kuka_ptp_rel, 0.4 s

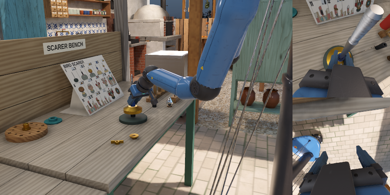R joints 72 27 79 0 -106 -72, 242 -703 126, 0 0 -100, 0 -100 0, 94. L joints -38 15 80 -4 -50 5, 564 -152 95, 58 -40 -71, -57 -82 0, 23. Torso joints 739. Base. Camera 77 982 464, 33 -90 -27, -94 -34 -2

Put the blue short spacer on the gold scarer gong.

R: PTP_REL {A1 -0.01, A2 -0.05, A3 0.11, A4 -0.01, A5 -0.05, A6 0.01}
L: PTP_REL {A1 0.04, A2 -0.06, A3 0.06, A4 0.01, A5 0.06, A6 -0.03}
L: GRIP(41.7)
